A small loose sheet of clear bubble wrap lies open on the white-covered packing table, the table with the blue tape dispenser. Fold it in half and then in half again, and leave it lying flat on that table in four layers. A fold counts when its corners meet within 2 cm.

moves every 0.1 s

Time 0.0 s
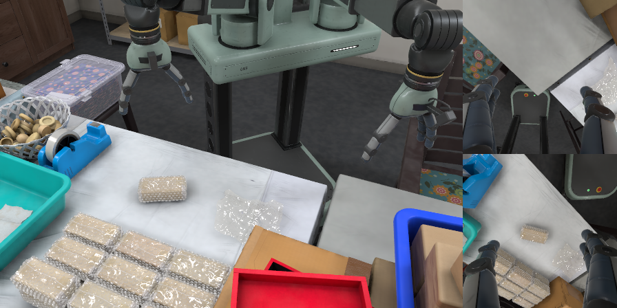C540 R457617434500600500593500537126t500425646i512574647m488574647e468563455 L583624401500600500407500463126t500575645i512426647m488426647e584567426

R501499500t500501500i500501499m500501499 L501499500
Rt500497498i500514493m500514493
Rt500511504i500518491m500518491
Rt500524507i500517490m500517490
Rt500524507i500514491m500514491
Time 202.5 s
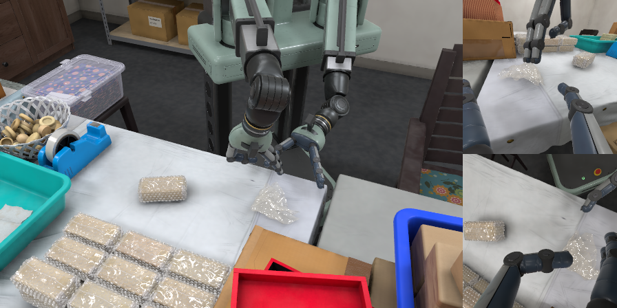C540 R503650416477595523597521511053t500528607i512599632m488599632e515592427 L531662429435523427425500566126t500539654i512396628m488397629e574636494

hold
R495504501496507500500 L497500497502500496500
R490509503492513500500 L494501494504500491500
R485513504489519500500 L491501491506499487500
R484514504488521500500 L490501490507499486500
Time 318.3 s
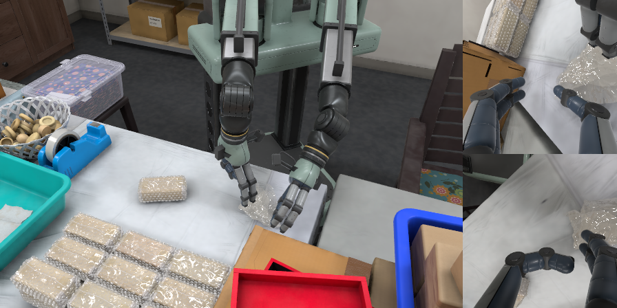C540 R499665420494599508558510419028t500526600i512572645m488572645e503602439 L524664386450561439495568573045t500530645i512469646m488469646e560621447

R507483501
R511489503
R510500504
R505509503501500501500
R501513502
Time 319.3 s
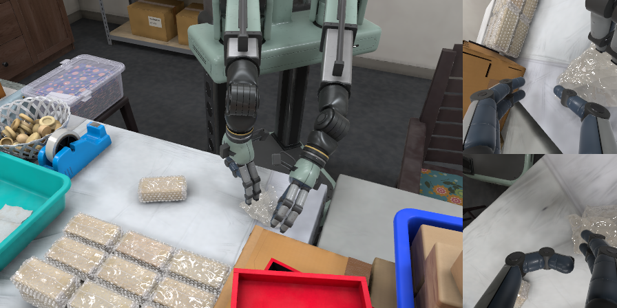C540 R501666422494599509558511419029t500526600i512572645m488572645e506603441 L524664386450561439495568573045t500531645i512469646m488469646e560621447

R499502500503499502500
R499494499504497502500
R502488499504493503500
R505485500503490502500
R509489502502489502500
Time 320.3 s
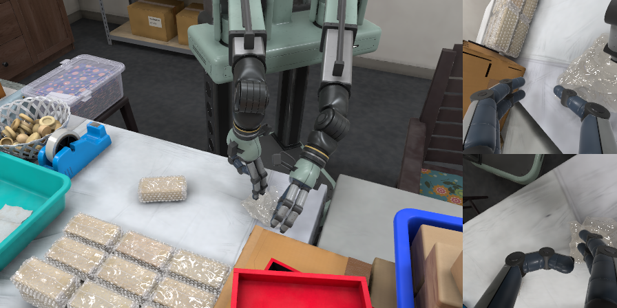C540 R503665423490599510569514429027t500526600i512570646m488570646e509601441 L524664386450562439495568573045t500531645i512469646m488469646e560621447

R498512502
R498512502
R498511502
R499510501
hold
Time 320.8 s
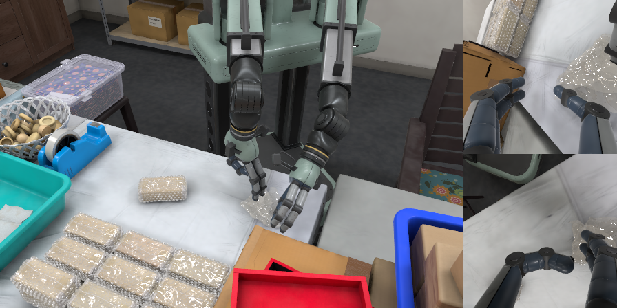C540 R503666423493599507570510429029t500526600i512572645m488573645e507603443 L524664386450561439495568573045t500531645i512469646m488469646e560621447

hold
hold
R500504499502500502500 L501499499
R500501499501500501500 L503491498
R501500499501500501500 L505486497t500517502
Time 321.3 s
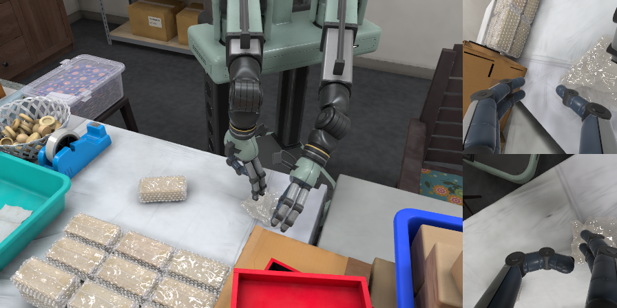C540 R503666423494600506570508429028t500526600i512571646m488572645e507603444 L525662386450562439495568573051t500537646i512469646m488469646e561620447

L508485496
L513485495t500507500
L518485494t500501500
L522486496t500491499
R500501500 L525488500t500487499
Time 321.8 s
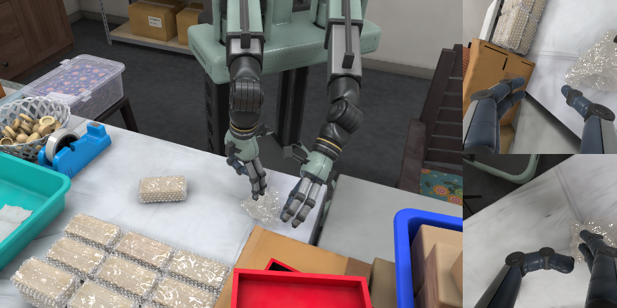C540 R503666423493600506570509429027t500526600i512570646m488571646e507602444 L531657384450562439496568573055t500541647i512469646m488469646e565615445

R500496500503500502500 L528491508
R500490500504500503500 L529495516500500501500t500494499
R500482503 L527500525496500503500
R500476506502501501500 L522505531493500506500
R499470511500501500500 L519508536490500509500t500499500
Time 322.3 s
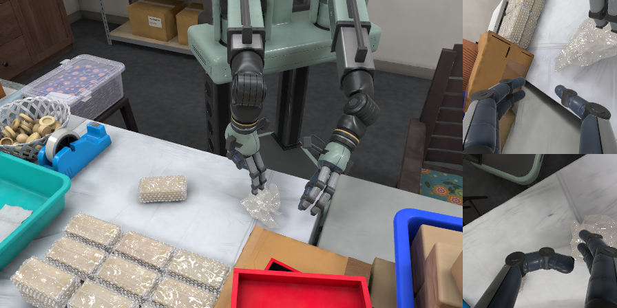C540 R503660424492599509569512429026t500526600i512570646m488570646e508599443 L541656392447557437493571570047t500533645i512469646m488469646e575615453

R498469513499502499500 L515509535489500509500
R498477511 L511507526492500507500
R499487506 L506504515495500504500
L503501505
hold
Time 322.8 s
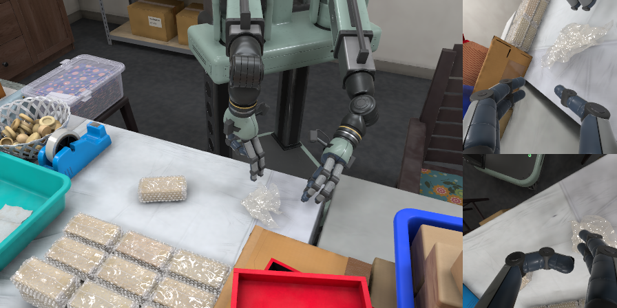C540 R502653427492599508568511428026t500526600i512569646m488569646e507592447 L544658400444547432487577563046t500532646i512469646m488469646e580622466

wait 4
R501499501 L501499501
hold
hold
L500500501
L500500501
R500499500
hold
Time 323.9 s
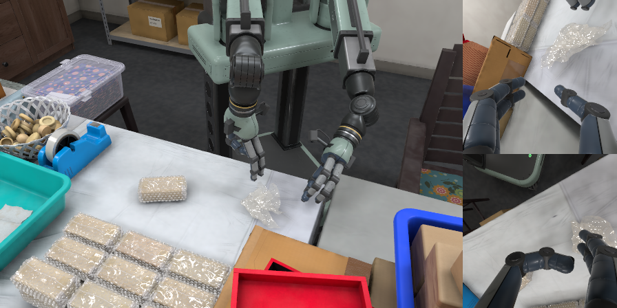C540 R502653427492599508568511428026t500526600i512569646m488569646e507592447 L544658400443547432487577563046t500532646i512469646m488469646e580622466

R499505498 L498500500500500499500
R499516495500499501500 L493502499499501497500
R498525492501498501500 L489504499498501495500
R498529490 L486506499497502494500
R498527492501499501500 L485506499497502494500
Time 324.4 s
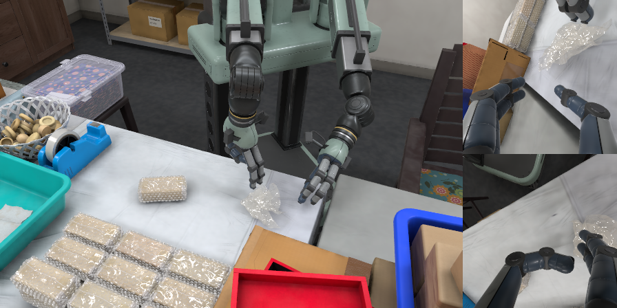C540 R502659425492599509569512429026t500526600i512569646m488569646e507597445 L541659400445548432491578562046t500532646i512469646m488469646e577623466

R498521495501499501500 L485506499497502494500
R499516498 L486506499497501494500
R500513500 L485506499497502494500
R500510500 L488504499497501495500
R500507501 L492502499498501496500
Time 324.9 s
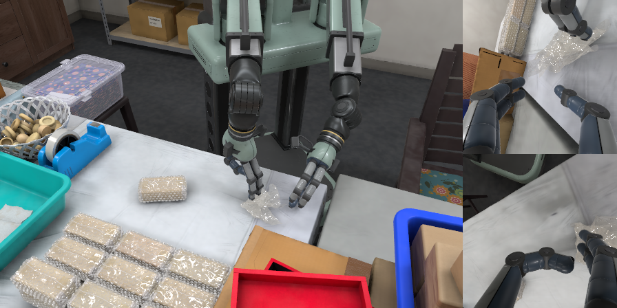C540 R501666424491599509570513430026t500526600i512569646m488569646e507603443 L535662400447550431499581559046t500532646i512469646m488469646e571624465

hold
hold
hold
hold
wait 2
L501500499
